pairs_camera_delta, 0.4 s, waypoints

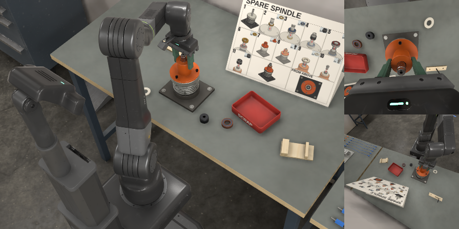R 42 -190 1661, 9 62 78, -76 -46 45, 54. Base. Camera 1349, -9 -62 -78

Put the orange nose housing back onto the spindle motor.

position x=+0 y=+0 z=+0 grip=+12 | base forward=+0 left=+0 turn_left=+0.0
